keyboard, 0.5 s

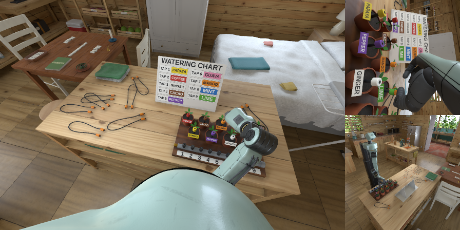R 326 568 384, 56 74 37, -51 -5 86, 17, tips 22 31 129, 23 81 131, 8 53 90, -13 48 80. Base. Camera 1548, 0 79 61, 100 0 0

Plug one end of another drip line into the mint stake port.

> a3 r34 w5 i6 e8 j3 x5 thumb 1 2 0 index 1 -1 -1 middle 0 0 1 ring 0 0 1
